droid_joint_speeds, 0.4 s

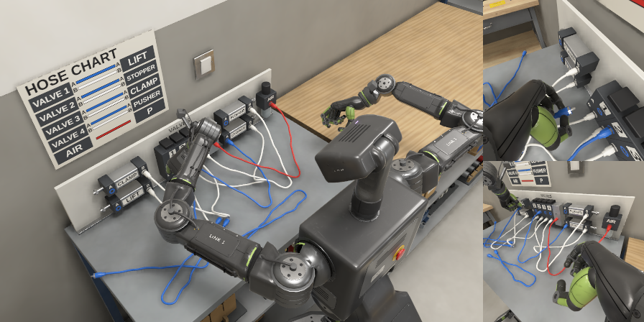R joints 75 99 -69 109 137 -60 0, 365 -340 182, -18 65 -74, 96 26 0, 14, tips 17 27 106, 17 68 108, 6 43 74, -10 40 66, -21 39 60. L joints 93 21 -82 81 59 -104 150, 612 122 153, 43 -28 -86, -8 -96 27, 3, tips 17 -34 106, 18 -58 108, 7 -45 62, -10 -43 56, -22 -42 51. Torso joints 377. Base. Camera -284 616 1147, 55 -46 -70, -67 -74 -4

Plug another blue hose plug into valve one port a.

[0.00, 0.01, -0.01, 0.00, 0.01, 0.00, -0.01, 0.85, 0.000, 0.000, 0.000, 0.000, 0.000, 0.000, 0.000, 0.000, 0.000, 0.000, 0.000, 0.000, 0.000, 0.000, 0.000, -0.25, -0.11, 0.08, -0.37, 0.06, 0.47, 0.14, 1.00, 0.000, -0.018, -0.011, 0.002, 0.016, -0.011, 0.000, 0.000, 0.000, 0.000, 0.000, 0.000, 0.000, 0.000, 0.000, 0.001, 0.000, 0.000, 0.000]
